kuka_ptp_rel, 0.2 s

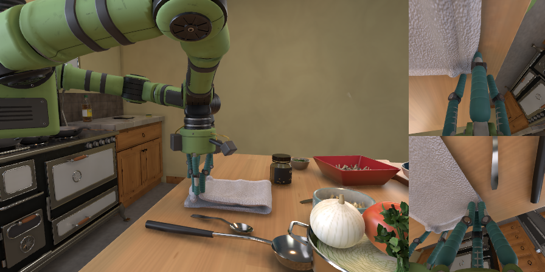R joints 107 49 -124 119 -91 66 107, 405 -205 50, 0 0 -100, -65 -76 1, 7. L joints 80 -6 -96 60 84 -91 -32, 483 -52 22, -6 15 -99, -99 15 8, 50. Torso joints 808. Camera 121 -745 271, 48 86 -15, 87 -49 0

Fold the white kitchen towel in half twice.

R: GRIP(4.4)
L: PTP_REL {A1 -0.34, A2 -0.26, A3 -0.15, A4 -0.52, A5 -0.21, A6 0.28, A7 -0.20}
